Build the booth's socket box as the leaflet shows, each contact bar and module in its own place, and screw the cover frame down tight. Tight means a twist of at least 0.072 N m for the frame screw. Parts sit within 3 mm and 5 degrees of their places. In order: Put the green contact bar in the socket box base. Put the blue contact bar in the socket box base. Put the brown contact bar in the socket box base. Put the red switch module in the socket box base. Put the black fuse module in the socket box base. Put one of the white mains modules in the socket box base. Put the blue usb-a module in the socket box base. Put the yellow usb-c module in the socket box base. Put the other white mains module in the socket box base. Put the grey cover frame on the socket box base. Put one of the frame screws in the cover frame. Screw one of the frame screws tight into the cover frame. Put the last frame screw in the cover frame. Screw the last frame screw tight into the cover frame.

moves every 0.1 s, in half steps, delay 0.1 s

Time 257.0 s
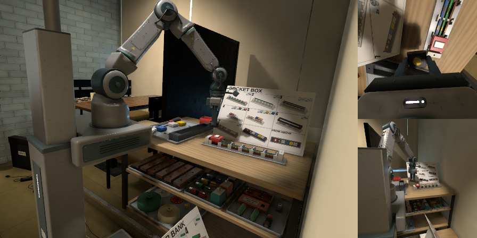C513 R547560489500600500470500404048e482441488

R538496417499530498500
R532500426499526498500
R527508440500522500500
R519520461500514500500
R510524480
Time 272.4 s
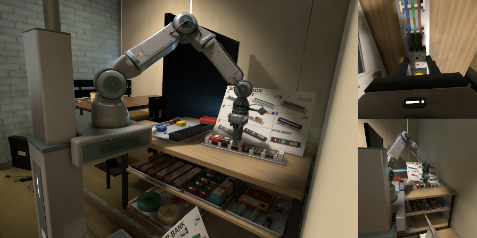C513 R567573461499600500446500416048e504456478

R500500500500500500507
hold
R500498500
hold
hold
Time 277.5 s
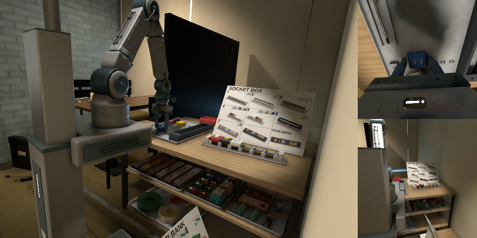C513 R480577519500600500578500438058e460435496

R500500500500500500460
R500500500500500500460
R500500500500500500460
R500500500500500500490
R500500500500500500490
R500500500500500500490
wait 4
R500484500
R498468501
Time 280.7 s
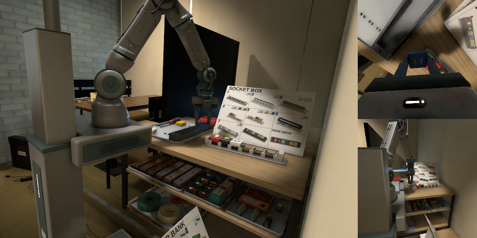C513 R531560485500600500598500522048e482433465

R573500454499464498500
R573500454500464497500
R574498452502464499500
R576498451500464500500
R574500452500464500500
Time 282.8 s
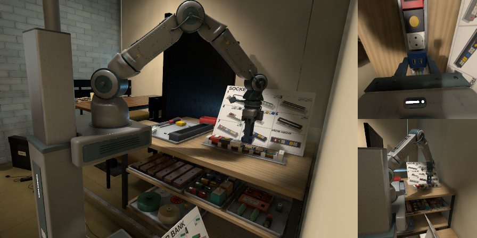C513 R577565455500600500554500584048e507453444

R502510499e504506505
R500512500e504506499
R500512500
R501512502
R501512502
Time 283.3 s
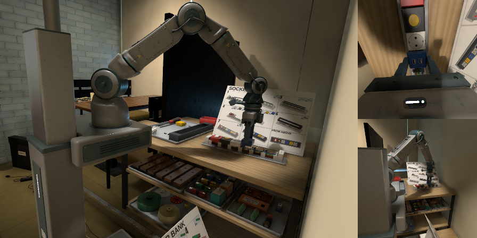C513 R577568455500600500554500584048e509454446

R500512500
R500512500
R500512500500502500500
R500512500
R501512502
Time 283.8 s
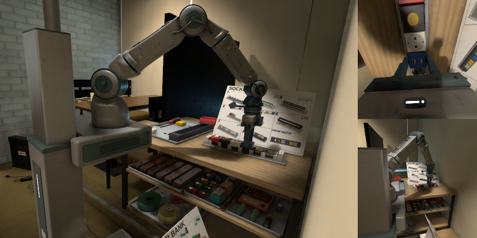C513 R577571455500600500554500584048e510456446

R501512502
R501512502
hold
R500500500
hold
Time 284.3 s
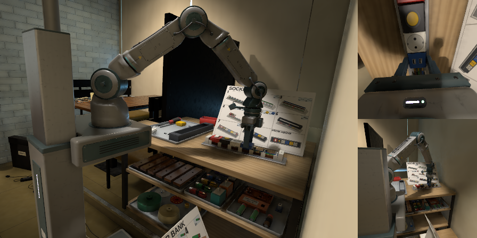C513 R577573455500600500554500584048e511457446

hold
hold
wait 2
R501500502500500500515
R500500503500500500507
hold
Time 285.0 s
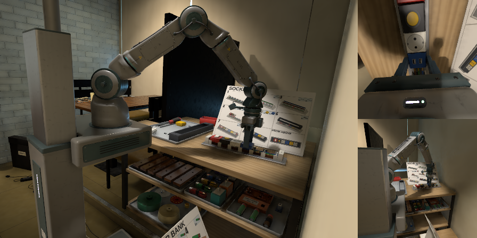C513 R577573455500600500554500584052e511457446

hold
hold
hold
R502484499
R500468500
R497450502
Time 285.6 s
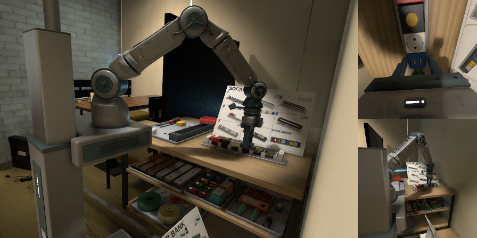C513 R577572455500600500554500584055e510456446

R492446509500504500500
R480454527500514500500
R466470548500524500500
R452486563500530500500
R446496568500534500503
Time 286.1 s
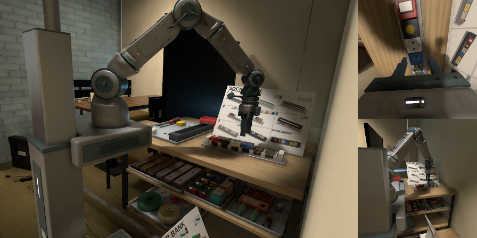C513 R574561460501600500561499579055e504449449

R445502571500536500500
R448502571498536501500
R449500573500536500500
R448500574500536500500
R447500572500536500500
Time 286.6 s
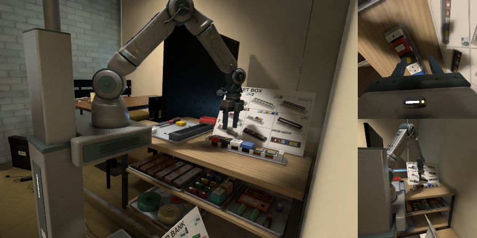C513 R561561478501600500582500557058e497443460

R445502573501536502500
R448500574501536502500
R446500575500534500500
R446500575500534500500
R445500573500536500500
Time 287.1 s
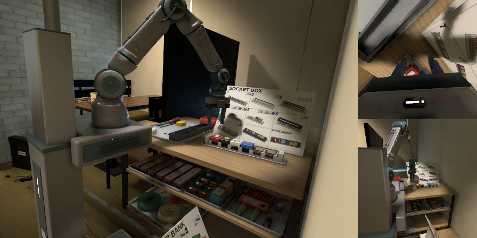C513 R548561496501600500596499528058e490440472

R445498571500536500500
R444500569500536500500
R445500571501536502500
R447500572501536502500
R446500575500536500500
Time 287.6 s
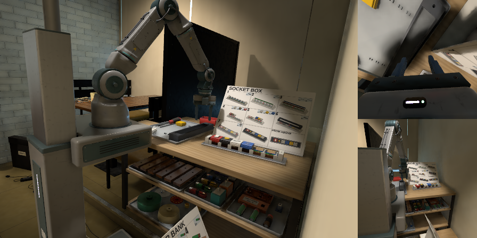C513 R534561514501600500600499497058e481438483

R443502575500536500500e461504551
R443504575500536500500
R445506573500536500500
R445504573500536500500
R443502575501534502500
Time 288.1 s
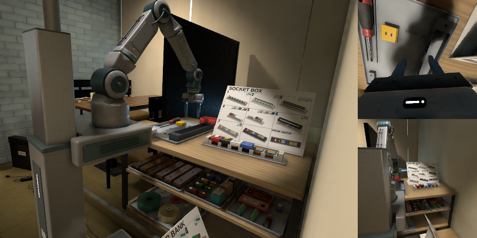C513 R520561533501600500594499466058e472439495

R447502572500534500500
R452508566500532500500
R463520550500526500500
R475532533501518502500
R488538517
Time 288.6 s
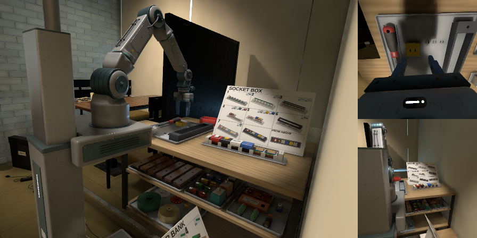C513 R508563549501600500582499443058e464443505

R499536508
R501522502
hold
R500500500
hold
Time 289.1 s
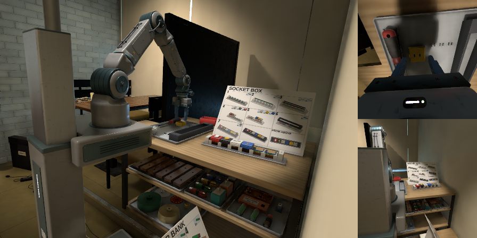C513 R506570552500600500579500439058e466447509

hold
R502508503500502500500
R504516505
R502522506
R501522502
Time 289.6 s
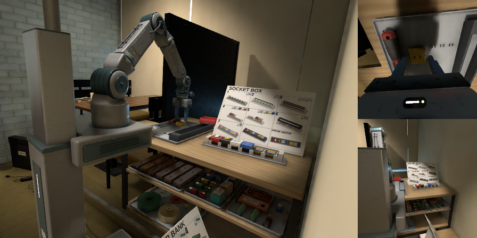C513 R507572553500600500578500438058e466448510

R500522497
R500520497
R500514500
R500510500
hold
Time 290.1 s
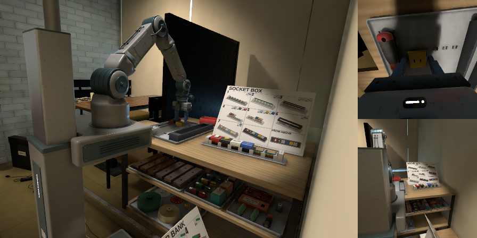C513 R507577553500600500578500438058e468450512

hold
hold
R500500500499500498460
R500500500499500498460
R500500500500500500460
R500500500500500500490
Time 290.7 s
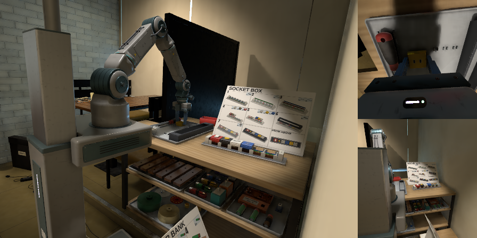C513 R507577553501600499578499438048e468451513

R500500500500500500490
R500500500500500500490
hold
hold
hold
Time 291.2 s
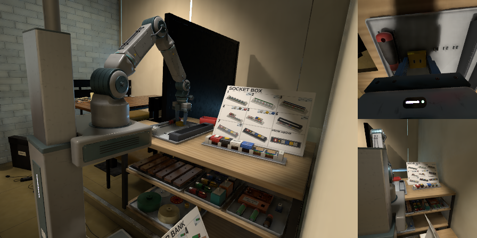C513 R507577553500600500578500438048e468451513

hold
R500484500
R500468500
R502446499
R504434495500502500500
R517438480500508500500
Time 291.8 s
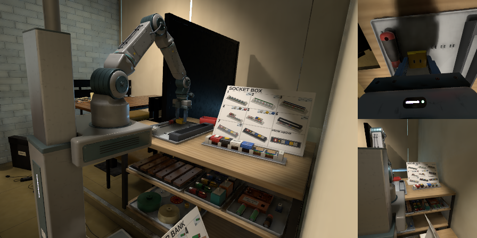C513 R507572553500600500578499438048e466448510

R531452462500516500500
R547476440500524500500
R556490428500528500500
R560498423500530500500
R561498425500532500500
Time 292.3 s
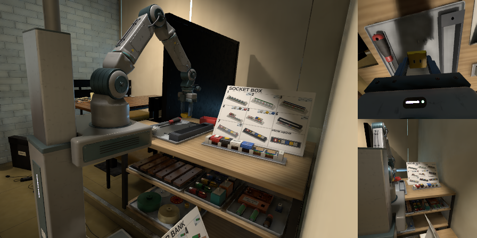C513 R515562542501600500568500427048e467441502

R563496423500532500500
R565496419500532500500
R564496418500532500500e527502480
R560498420500532500500
R558498424500532500500
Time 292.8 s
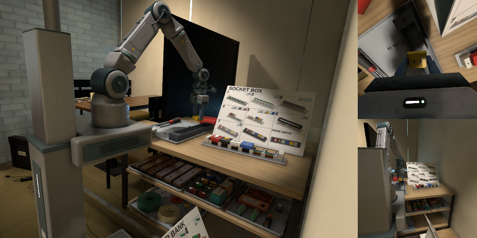C513 R531561522500600500546500411048e474441495

R560496423500530500500
R560498423500530500500
R558500424499532498500
R560500426499532498500
R561498425500530500500
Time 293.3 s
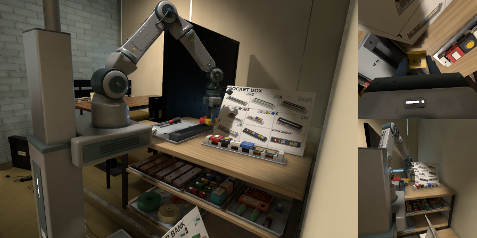C513 R545561503500600500520500402048e482442490

R562498422500530500500
R560500420500532500500
R558500420500532500500
R556500421500532500500
R559500421500532500500
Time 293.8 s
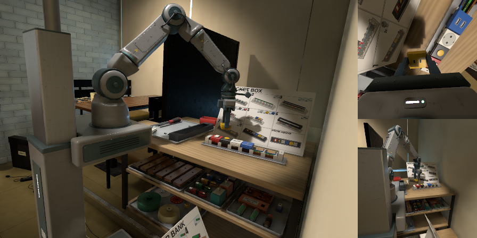C513 R560560484500600500492500400048e492446484

R560498423500532500500
R561498425502530499500
R560500426499530498500
R560500423499532498500
R558502424500530500500
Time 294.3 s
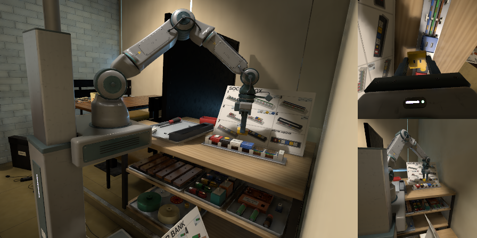C513 R575560464500600500466500406048e502453477

R549506431502526499500e541540475
R538514444500522500500e533536481
R523522470499514498500e524528489
R512524486e517520492
R505518496e507512500
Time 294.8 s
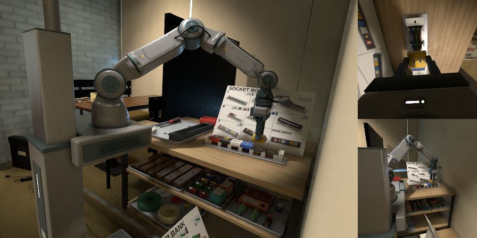C513 R586563449500600500447500415048e512462471

hold
R500500500500500500500
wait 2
R500502500
R500506500
R500510500
